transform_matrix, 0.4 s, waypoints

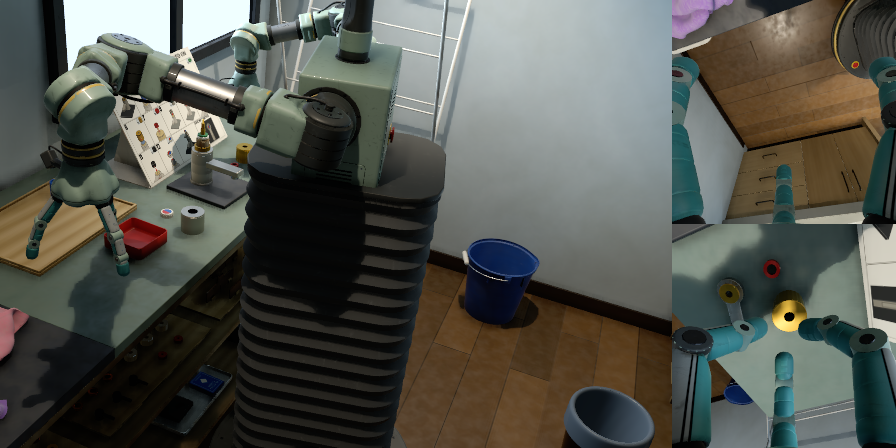R 372 -554 936, 1 0 -100, 40 -91 0, 31, tips 0 -25 145, 19 12 144, -20 12 145. L 347 492 1138, 0 0 -100, 0 -100 0, 142, tips 0 82 147, 71 -41 147, -71 -41 147. Base. Camera -111 1419 1786, 8 -86 -50, -98 -15 11
right matrix: 0.914 0.405 0.005 0.372 0.405 -0.914 0.000 -0.554 0.005 0.002 -1.000 0.936; gripper: 0.031; thumb: 0.000 -0.025 0.145; index: 0.019 0.012 0.144; middle: -0.020 0.012 0.145
left matrix: 1.000 0.000 -0.002 0.347 0.000 -1.000 0.001 0.492 -0.002 -0.001 -1.000 1.138; gripper: 0.142; thumb: 0.000 0.082 0.147; index: 0.071 -0.041 0.147; middle: -0.071 -0.041 0.147
base: 0.000 0.000 0.000

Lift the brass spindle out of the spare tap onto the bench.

right matrix: 0.915 0.404 -0.005 0.399 0.404 -0.915 0.002 -0.475 -0.003 -0.004 -1.000 1.015; gripper: 0.000; thumb: 0.000 -0.006 0.138; index: -0.003 -0.001 0.134; middle: 0.002 -0.001 0.134
left matrix: 1.000 0.000 -0.001 0.348 0.000 -1.000 0.000 0.492 -0.001 0.000 -1.000 1.138
